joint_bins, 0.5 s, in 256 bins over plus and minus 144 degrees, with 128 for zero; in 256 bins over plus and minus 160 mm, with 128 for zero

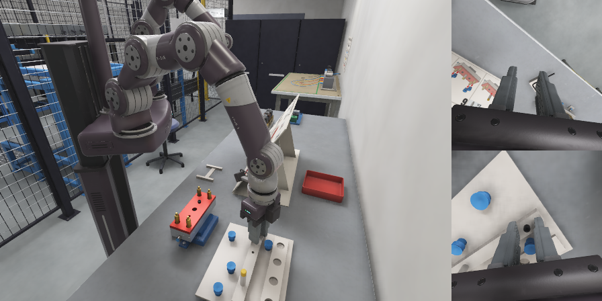R joints 41 45 23 82 0 30 13, 393 -480 883, 0 0 -100, 81 58 0, 24. L joints -10 5 20 109 0 46 7, 386 133 1086, 0 0 -100, 5 100 0, 30. Torso joints 760. Base. Camera 247 -892 1353, 13 88 -47, 99 -14 0

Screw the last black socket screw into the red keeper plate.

128 128 128 128 128 128 128 0 128 128 128 128 128 128 128 80 128 128 128 128
